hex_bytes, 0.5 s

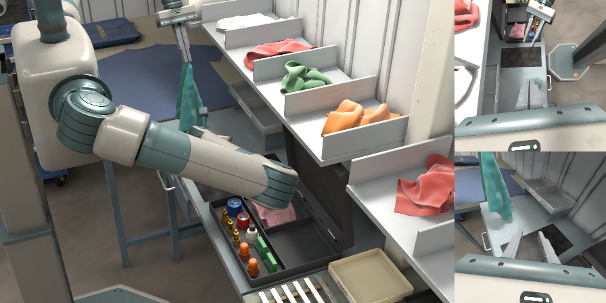R -48 1025 1488, 20 58 79, 97 1 -25, 40. L -153 837 1712, 22 89 -39, -88 1 -47, 2. Base. Camera 1191, -1 58 82, 100 2 0

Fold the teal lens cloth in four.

800800800800800800AF38A67C682A6BD7FBA56FFF800800800
